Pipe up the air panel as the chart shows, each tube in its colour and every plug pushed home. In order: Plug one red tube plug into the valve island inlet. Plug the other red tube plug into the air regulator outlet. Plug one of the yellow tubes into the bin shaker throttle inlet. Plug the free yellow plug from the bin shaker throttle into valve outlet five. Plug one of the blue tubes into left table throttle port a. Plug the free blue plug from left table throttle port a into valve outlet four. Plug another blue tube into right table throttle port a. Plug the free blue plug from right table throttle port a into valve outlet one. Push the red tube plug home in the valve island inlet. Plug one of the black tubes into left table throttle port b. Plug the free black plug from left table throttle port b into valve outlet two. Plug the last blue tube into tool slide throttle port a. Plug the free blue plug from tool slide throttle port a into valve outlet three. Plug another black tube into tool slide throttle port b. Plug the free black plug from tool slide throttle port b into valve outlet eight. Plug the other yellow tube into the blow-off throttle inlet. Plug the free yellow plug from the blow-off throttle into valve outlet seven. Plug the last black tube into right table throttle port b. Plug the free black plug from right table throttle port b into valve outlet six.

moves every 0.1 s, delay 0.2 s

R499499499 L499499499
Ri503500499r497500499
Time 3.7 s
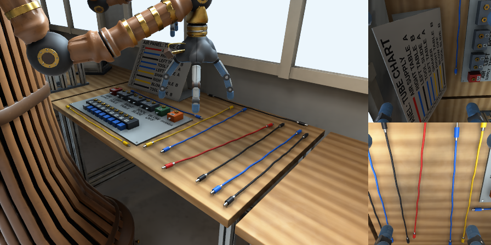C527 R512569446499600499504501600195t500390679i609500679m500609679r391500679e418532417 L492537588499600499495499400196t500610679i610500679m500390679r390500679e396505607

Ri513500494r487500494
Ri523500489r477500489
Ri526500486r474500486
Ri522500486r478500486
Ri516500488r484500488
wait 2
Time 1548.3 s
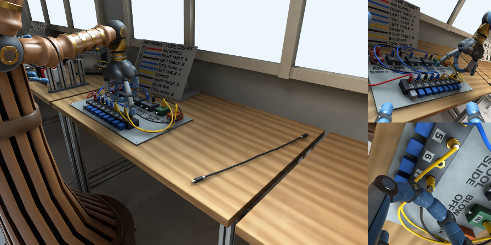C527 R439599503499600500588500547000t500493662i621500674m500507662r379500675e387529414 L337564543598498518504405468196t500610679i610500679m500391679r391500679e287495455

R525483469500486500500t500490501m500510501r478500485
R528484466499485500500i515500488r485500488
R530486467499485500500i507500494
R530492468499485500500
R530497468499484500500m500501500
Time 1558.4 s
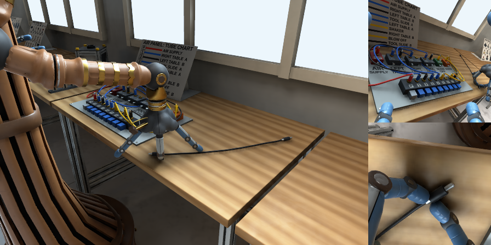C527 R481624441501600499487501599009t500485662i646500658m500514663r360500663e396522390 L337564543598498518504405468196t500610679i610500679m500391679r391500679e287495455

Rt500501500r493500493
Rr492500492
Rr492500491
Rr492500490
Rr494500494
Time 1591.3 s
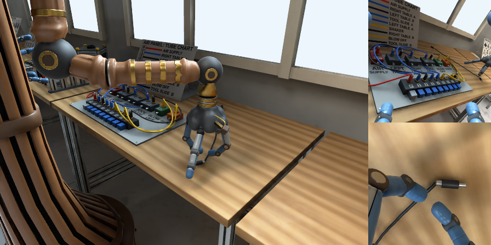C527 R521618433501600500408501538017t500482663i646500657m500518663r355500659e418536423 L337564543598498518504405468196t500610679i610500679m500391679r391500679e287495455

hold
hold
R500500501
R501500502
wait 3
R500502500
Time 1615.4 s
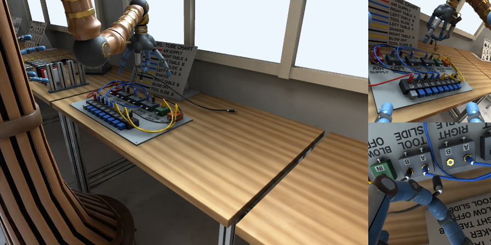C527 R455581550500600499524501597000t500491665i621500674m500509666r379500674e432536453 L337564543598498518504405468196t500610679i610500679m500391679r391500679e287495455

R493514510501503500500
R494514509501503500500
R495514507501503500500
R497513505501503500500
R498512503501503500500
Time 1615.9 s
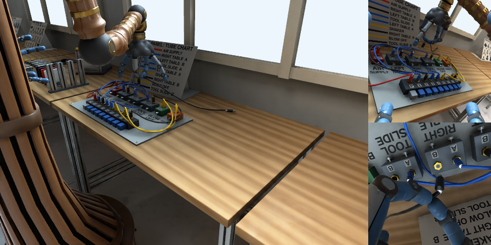C527 R452588557500600499530501595000t500491665i621500674m500509666r379500674e435535456 L337564544598498518504405468196t500610679i610500679m500391679r391500679e287495455

R500510501
R500509499
R501509499
R501509499
R501508500
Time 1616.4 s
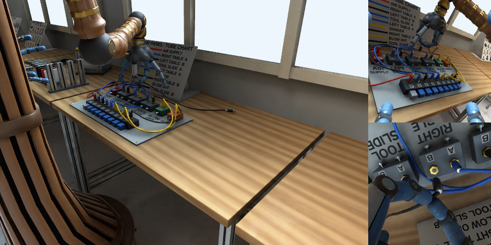C527 R451595558500600500533500594000t500491665i621500674m500509666r379500674e435535456 L337564544598498518504405468196t500610679i610500679m500391679r391500679e287495455

R500508499500501500500
R500506499
R500504499500500500500
R501503499
hold
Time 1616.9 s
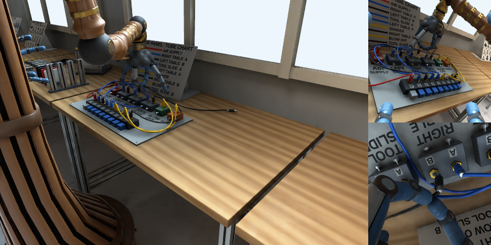C527 R451599558500600499534501594000t500491665i621500674m500509666r379500674e435536456 L337564544598498518504405468196t500610679i610500679m500391679r391500679e287495455

hold
R500499499
hold
hold
hold
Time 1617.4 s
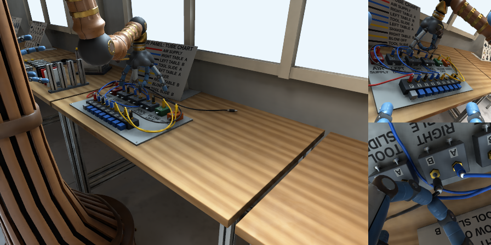C527 R451599558500600500534501594000t500491665i621500674m500509666r379500674e435536456 L337564544598498518504405468196t500610679i610500679m500391679r391500679e287495455

R500500498
hold
hold
R500499499
hold
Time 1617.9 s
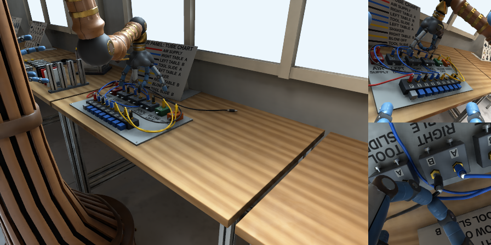C527 R451600558500600500534501594000t500491665i621500674m500509666r379500674e435536456 L337564544598498518504405468196t500610679i610500679m500391679r391500679e287495455

hold
hold
hold
hold
hold
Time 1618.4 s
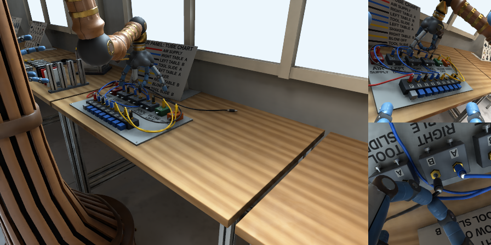C527 R451599558500600500534501594000t500491665i621500674m500509666r379500674e435536456 L337564544598498518504405468196t500610679i610500679m500391679r391500679e287495455

hold
hold
hold
hold
hold
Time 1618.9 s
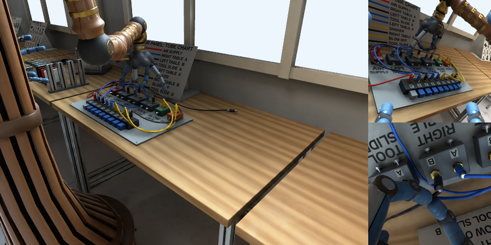C527 R451599558500600500534501594000t500491665i621500674m500509666r379500674e435536456 L337564544598498518504405468196t500610679i610500679m500391679r391500679e287495455

hold
hold
hold
hold
hold
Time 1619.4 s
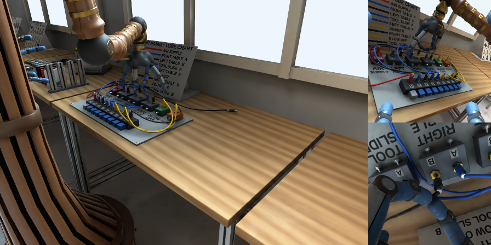C527 R451599558500600500534501594000t500491665i621500674m500509666r379500674e435536456 L337564544598498518504405468196t500610679i610500679m500391679r391500679e287495455

hold
hold
hold
hold
hold
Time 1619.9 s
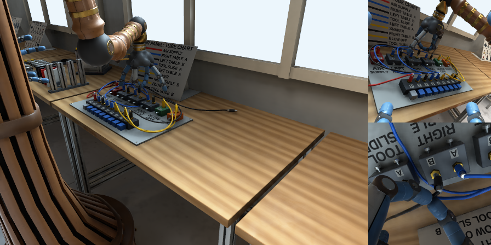C527 R451599558500600500534501594000t500491665i621500674m500509666r379500674e435536456 L337564544598498518504405468196t500610679i610500679m500391679r391500679e287495455

hold
hold
hold
hold
hold
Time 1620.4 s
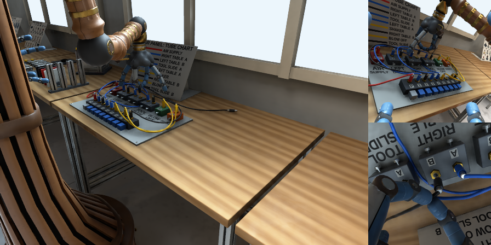C527 R451599558500600500534501594000t500491665i621500674m500509666r379500674e435536456 L337564544598498518504405468196t500610679i610500679m500391679r391500679e287495455

hold
hold
hold
hold
hold
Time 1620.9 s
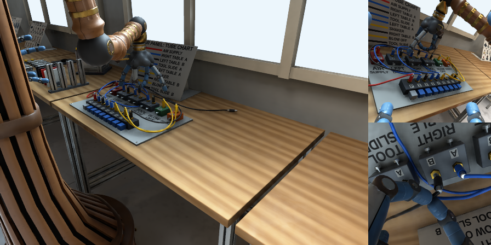C527 R451599558500600500534501594000t500491665i621500674m500509666r379500674e435536456 L337564544598498518504405468196t500610679i610500679m500391679r391500679e287495455

hold
hold
hold
hold
hold
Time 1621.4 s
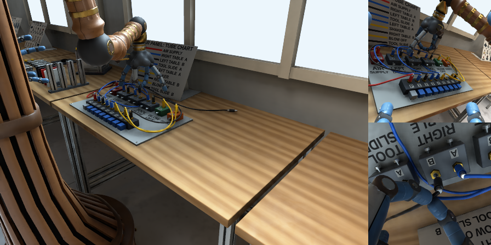C527 R451599558500600500534501594000t500491665i621500674m500509666r379500674e435536456 L337564544598498518504405468196t500610679i610500679m500391679r391500679e287495455

hold
hold
hold
hold
hold
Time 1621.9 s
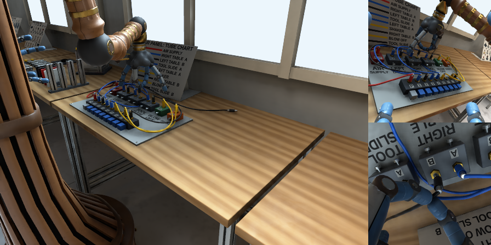C527 R451599558500600500534501594000t500491665i621500674m500509666r379500674e435536456 L337564544598498518504405468196t500610679i610500679m500391679r391500679e287495455

hold
hold
hold
hold
hold
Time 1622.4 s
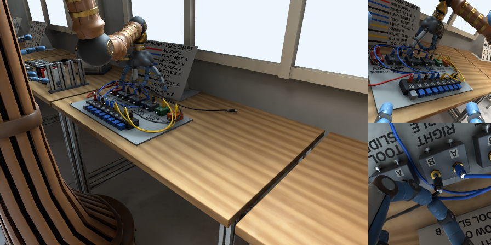C527 R451599558500600500534501594000t500491665i621500674m500509666r379500674e435536456 L337564544598498518504405468196t500610679i610500679m500391679r391500679e287495455

hold
hold
hold
hold
hold
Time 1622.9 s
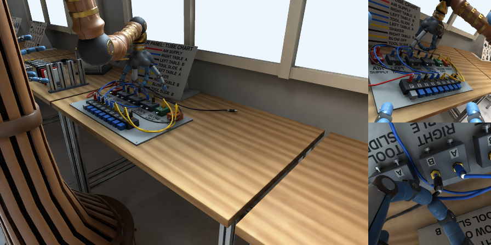C527 R451599558500600500534501594000t500491665i621500674m500509666r379500674e435536456 L337564544598498518504405468196t500610679i610500679m500391679r391500679e287495455

hold
hold
hold
hold
hold
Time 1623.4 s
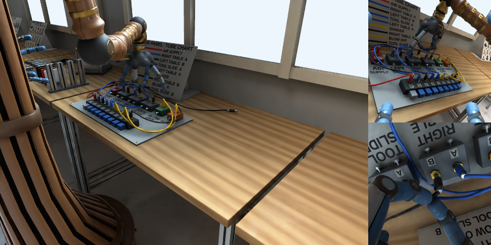C527 R451599558500600500534501594000t500491665i621500674m500509666r379500674e435536456 L337564544598498518504405468196t500610679i610500679m500391679r391500679e287495455

hold
R501500499
R501501499
R501502499
R500503498
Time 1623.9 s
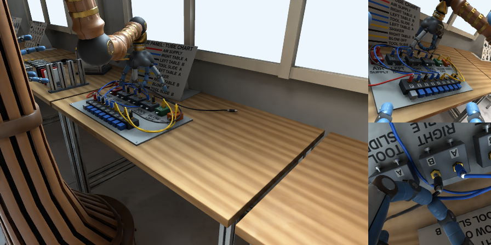C527 R451600558500600500534501594000t500491665i621500674m500509666r379500674e435536456 L337564544598498518504405468196t500610679i610500679m500391679r391500679e287495455

R500502498
hold
R501500499
hold
hold
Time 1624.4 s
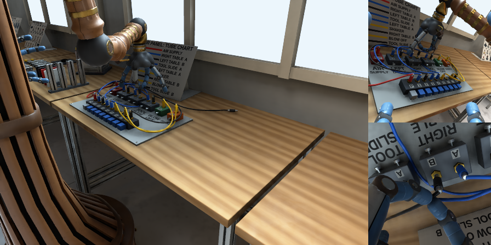C527 R451601557500600500534501594000t500491665i621500674m500509666r379500674e434536455 L337564544598498518504405468196t500610679i610500679m500391679r391500679e287495455

hold
hold
hold
hold
hold
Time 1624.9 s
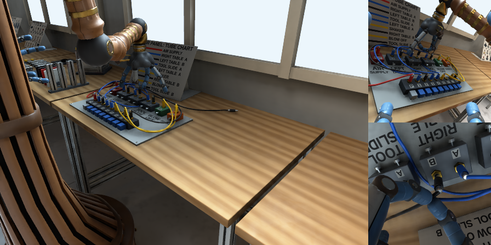C527 R452601557500600500534501594000t500491665i621500674m500509666r379500674e434536455 L337564544598498518504405468196t500610679i610500679m500391679r391500679e287495455

hold
hold
hold
hold
hold
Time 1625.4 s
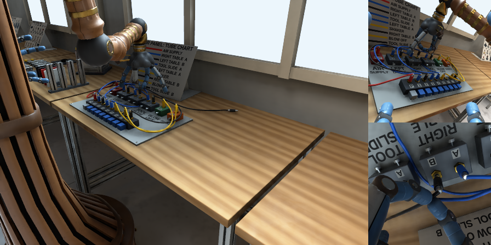C527 R452601557500600500534501594000t500491665i621500674m500509666r379500674e434536455 L337564544598498518504405468196t500610679i610500679m500391679r391500679e287495455

hold
hold
hold
hold
hold
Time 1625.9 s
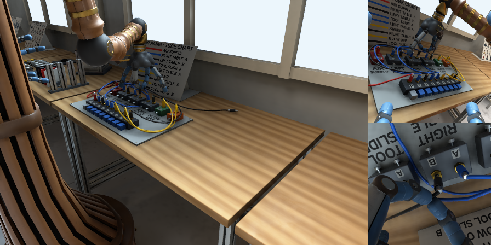C527 R452601557500600500534501594000t500491665i621500674m500509666r379500674e434536455 L337564544598498518504405468196t500610679i610500679m500391679r391500679e287495455

hold
hold
hold
hold
hold
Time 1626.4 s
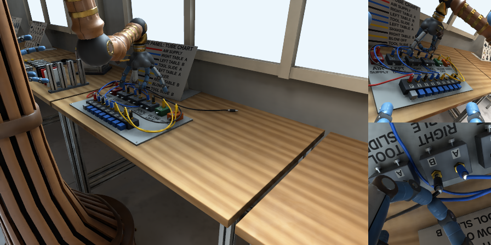C527 R452601557500600500534501594000t500491665i621500674m500509666r379500674e434536455 L337564544598498518504405468196t500610679i610500679m500391679r391500679e287495455

hold
hold
hold
R500500499
R500501499
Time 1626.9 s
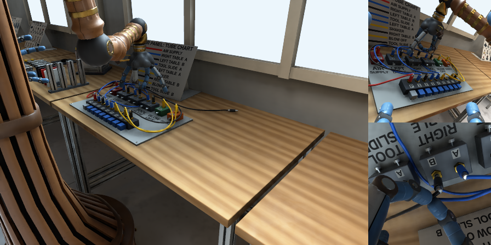C527 R452601557500600500534501594000t500491665i621500674m500509666r379500674e434536455 L337564544598498518504405468196t500610679i610500679m500391679r391500679e287495455

hold
R500501499
R500501499
R500502499
hold
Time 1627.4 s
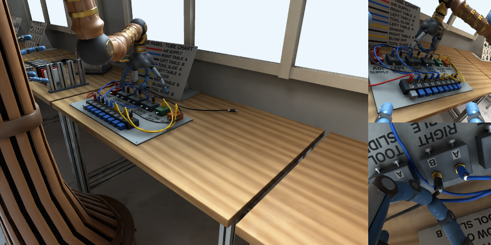C527 R451601557500600499534501594000t500491665i621500674m500509666r379500674e434536455 L337564544598498518504405468196t500610679i610500679m500391679r391500679e287495455

R500501499
R500502499
R501502499
hold
R501501500
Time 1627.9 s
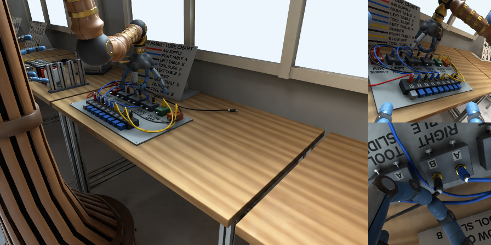C527 R451603557500600499534501594000t500491665i621500674m500509666r379500674e434536455 L337564544598498518504405468196t500610679i610500679m500391679r391500679e287495455

hold
hold
hold
hold
hold
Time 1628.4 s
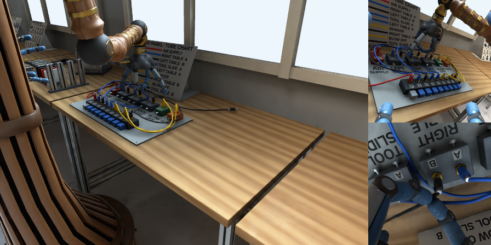C527 R452603557500600500534501594000t500491665i621500674m500509666r379500674e434536455 L337564544598498518504405468196t500610679i610500679m500391679r391500679e287495455

hold
hold
hold
hold
R500500499t500509493i501500500m500487491r499500500
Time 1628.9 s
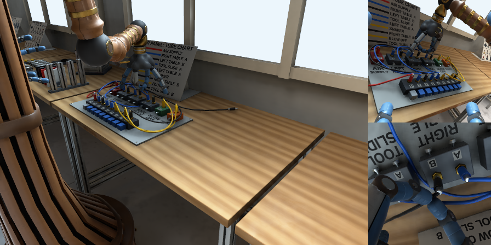C527 R452603557500600500534501594000t500491665i621500674m500509666r379500674e434536455 L337564544598498518504405468196t500610679i610500679m500391679r391500679e287495455

R500501499t500512491i499500500m500484488r500500501
R500502499i497500501r503500502
R500503499i496500502m500484487r505500502
R500504499i497500502
R500504499i497500501r503500501
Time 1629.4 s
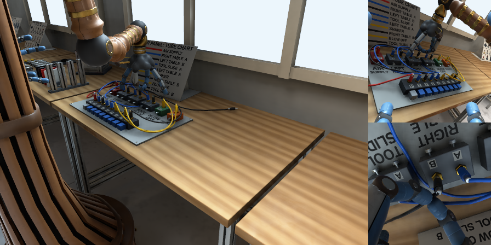C527 R452603557500600500534500594000t500491666i619500675m500509666r380500675e434536455 L337564543598498518504405468196t500610679i610500679m500391679r391500679e287495455

R499504499i498500501
R499504499
R499504500
R499504500i499500500
R499504500
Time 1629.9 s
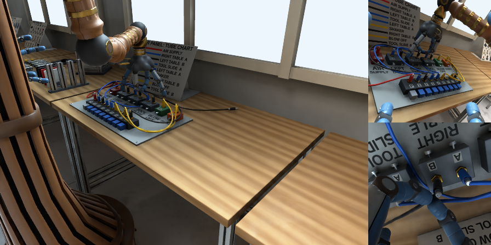C527 R451605557500600500534500594000t500492665i616500677m500509666r384500677e434536455 L337564543598498518504405468196t500610679i610500679m500391679r391500679e287495455

R500504500
R500504500
R500504499
R499505499
hold
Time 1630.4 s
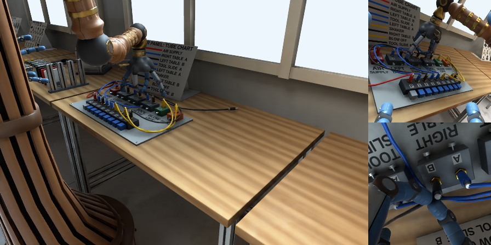C527 R451606558500600500534500594000t500492665i615500677m500509665r384500677e434536456 L337564543598498518504405468196t500610679i610500679m500391679r391500679e287495455

R499504499
hold
hold
R500503499
hold
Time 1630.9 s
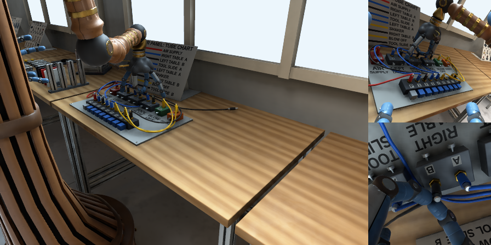C527 R450607558500600500534500594000t500492665i615500677m500509665r384500677e434536455 L337564543598498518504405468196t500610679i610500679m500391679r391500679e287495455

hold
R500501499t500511492m500485489
R501499499t500509492m500486490
R501498499t500509493m500487491
R501498499t500508494m500488492
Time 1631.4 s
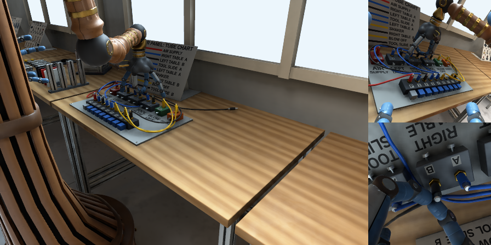C527 R450607558500600500534500594000t500492665i615500677m500509665r384500677e434536456 L337564543598498518504405468196t500610679i610500679m500391679r391500679e287495455

Rt500507495i501500500m500491494
R500499499i503500499r498500499
Ri504500499r497500499
R500500499i503500499r496500498
Ri503500499
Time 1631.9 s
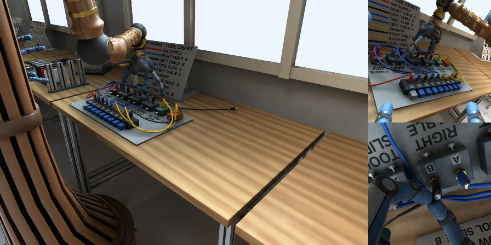C527 R450606558500600500534501594000t500491666i617500676m500509666r384500676e434536456 L337564544598498518504405468196t500610679i610500679m500391679r391500679e287495455

Rr498500499
hold
Ri501500499r498500499
Rt500503495i508500495m500495494r492500496
Rt500497496i516500490m500502496r481500489
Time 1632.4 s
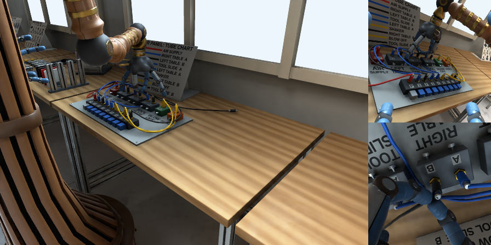C527 R450606558500600500534501594000t500491666i621500675m500509666r380500675e434536456 L337564544598498518504405468196t500610679i610500679m500391679r391500679e287495455

Rt500493497i520500487m500506497r483500489
Ri518500487m500506498r484500488
Rt500495500m500506500r491500492
Rt500498500i506500495m500503500r489500491
Rm500501500
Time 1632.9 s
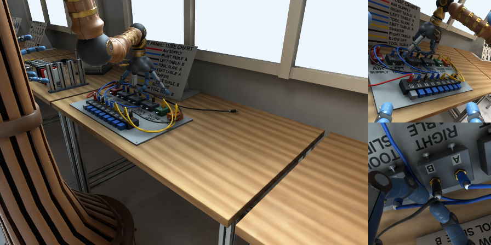C527 R450606558500600499534501594010t500485663i642500661m500515662r362500665e434536456 L337564544598498518504405468196t500610679i610500679m500391679r391500679e287495455

Rm500499500r495500496
Rt500501500
R500498499
R500497499
R500496499
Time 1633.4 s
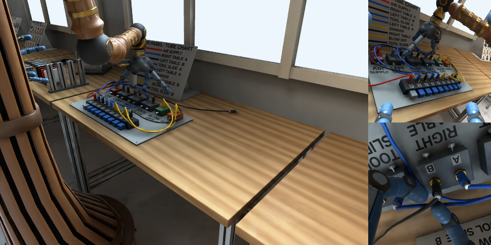C527 R450606558500600499534501594012t500484662i646500657m500516663r354500658e434536456 L337564544598498518504405468196t500610679i610500679m500391679r391500679e287495455

R501493499
R501491499
R500492499
R500494499
hold
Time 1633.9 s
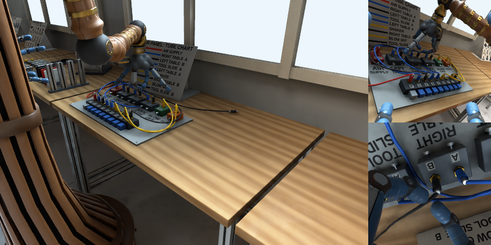C527 R450603557500600500534500594011t500485662i646500658m500516662r355500659e434536455 L337564544598498518504405468196t500610679i610500679m500391679r391500679e287495455

hold
R500499500
R499499500t500505500m500495500
R498500500
R497500501
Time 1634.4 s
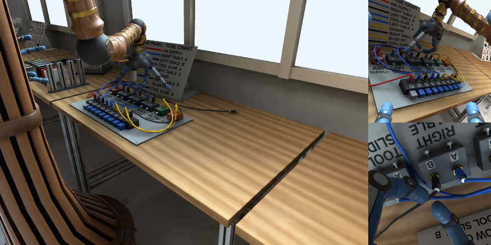C527 R450601558500600500534500594011t500485662i646500658m500516662r356500659e434536456 L337564544598498518504405468196t500610679i610500679m500391679r391500679e287495455

R496499502t500505500m500495500
R496499502m500495500
R496499502t500504500m500495500
R497499501t500501499i499500501m500497498r499500499
R498500500t500504497i495500504m500494495r503500503
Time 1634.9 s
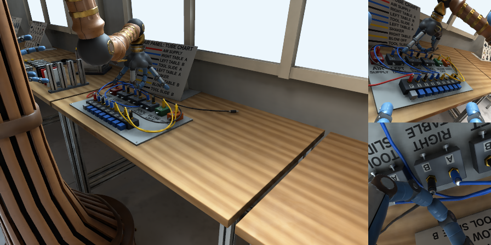C527 R448601559500600499534501594000t500492663i646500658m500509664r356500659e434536456 L337564544598498518504405468196t500610679i610500679m500391679r391500679e287495455

Ri492500507m500494495r507500505
Ri492500507r508500507
Ri492500506r508500506
Ri493500505r508500506
Ri495500504r507500505
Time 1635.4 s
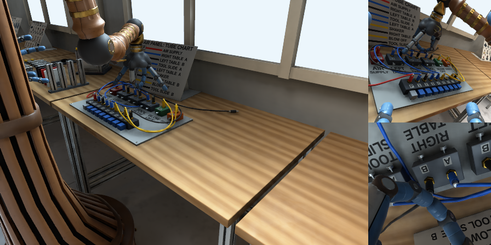C527 R447601559500600499534501594000t500493663i639500664m500508663r363500665e435535457 L337564544598498518504405468196t500610679i610500679m500391679r391500679e287495455

R500500499i494500504r506500504
R500501499
R500503499i498500501
R500504499i498500501r502500501
R500504499i497500501r502500501
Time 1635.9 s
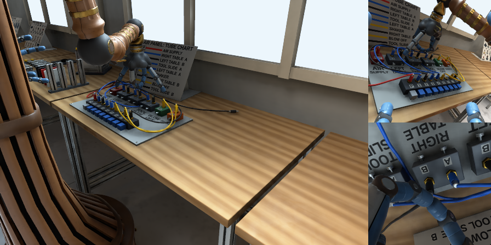C527 R447602559500600499534501594000t500493663i629500671m500508663r371500671e434536457 L337564544598498518504405468196t500610679i610500679m500391679r391500679e287495455

R500503499i496500502r502500501
R500504499i496500502r503500501
R500505499i495500503r503500501
R500505498r503500501
R500506498r503500502
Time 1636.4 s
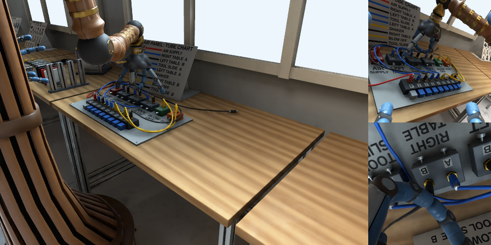C527 R447603559500600500534500594000t500493662i625500673m500507662r375500673e434535456 L337564543598498518504405468196t500610679i610500679m500391679r391500679e287495455

R500507498
R500508499
R500508499
R500507499
hold
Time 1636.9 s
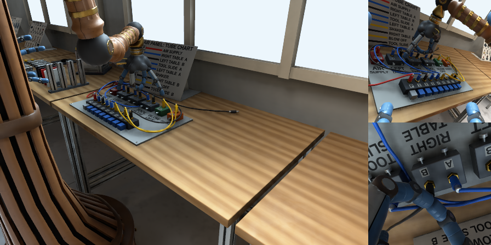C527 R447605559500600500534500594000t500494661i621500675m500507661r378500675e434536456 L337564543598498518504405468196t500610679i610500679m500391679r391500679e287495455

R499506499
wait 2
R499503499
R500500498
R500496499
R500491499
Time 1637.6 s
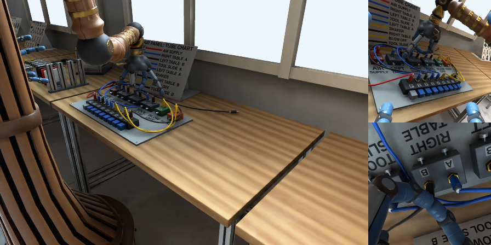C527 R447605559500600500534500594000t500494661i621500675m500507661r379500675e434536456 L337564543598498518504405468196t500610679i610500679m500391679r391500679e287495455

R499488500
R499487499
R500490500
R500493500
hold
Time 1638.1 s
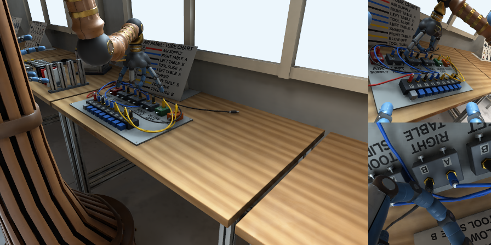C527 R447600559500600500534500594000t500494662i621500675m500507662r379500675e434536456 L337564544598498518504405468196t500610679i610500679m500391679r391500679e287495455

hold
R501500499
hold
R502499499
R509494495t500499499i506500496m500499498r494500496
R519488491t500493500i515500490m500506500r485500491
